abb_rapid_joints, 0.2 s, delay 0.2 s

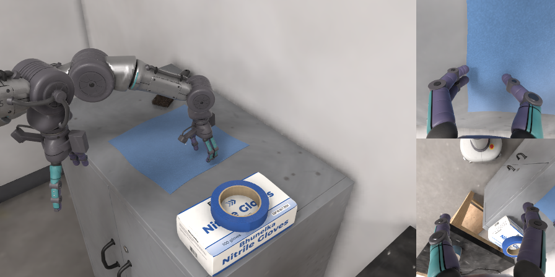R joints 151 -2 55 86 -23 -76 -32, 275 28 218, 0 0 -100, 0 100 0, 83, tips 0 -50 96, 8 49 97, -8 49 97. L joints 111 19 -3 44 -7 -62 -57, 450 338 34, 4 6 -100, -75 66 0, 40, tips 0 26 96, 8 -25 97, -8 -25 97. Torso joints 335. Camera 533 -398 662, -8 78 -62, 99 10 1
T_ROB_R: MoveAbsJ [151.4,-2.3,55.1,85.6,-22.6,-76.3,-32.5], vmax, fine, tool0;
T_ROB_R: g_MoveTo 83.2;
T_ROB_R: Set_thumb [0.0,-49.8,96.1];
T_ROB_R: Set_index [7.6,49.0,96.9];
T_ROB_R: Set_middle [-7.6,49.0,96.9];
T_ROB_L: MoveAbsJ [111.0,18.9,-3.3,44.4,-6.6,-62.2,-57.2], vmax, fine, tool0;
T_ROB_L: g_MoveTo 39.5;
T_ROB_L: Set_thumb [0.0,25.6,96.2];
T_ROB_L: Set_index [7.6,-25.0,97.1];
T_ROB_L: Set_middle [-7.6,-25.4,97.2];
Set_torso [335.1];

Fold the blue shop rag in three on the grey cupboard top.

T_ROB_L: MoveAbsJ [109.4,19.0,-2.7,44.3,-6.2,-60.8,-57.2], vmax, fine, tool0;
T_ROB_L: g_MoveTo 40.2;
T_ROB_L: Set_thumb [0.0,25.7,96.1];
T_ROB_L: Set_index [7.6,-24.8,97.0];
T_ROB_L: Set_middle [-7.6,-25.6,97.2];
